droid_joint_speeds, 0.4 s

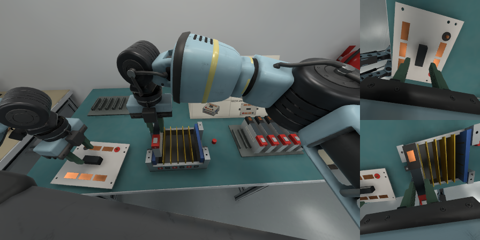R joints 124 -8 -87 80 -81 94 -103, 416 127 166, -1 -1 -100, 20 -98 1, 22. L joints 135 88 -111 137 91 -89 144, 323 368 95, -1 -1 -100, 100 8 -1, 46. Torso joints 421. Base. Head 9 48. Camera 185 12 478, 66 11 -74, 16 -99 0

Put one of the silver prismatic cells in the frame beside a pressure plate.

[-0.02, 0.03, -0.01, 0.08, -0.03, -0.04, 0.04, 1.00, 0.00, 0.00, 0.00, 0.00, 0.00, 0.00, 0.00, 0.58, 0.000, 0.000, 0.000, 0.000, 0.00, 0.00]
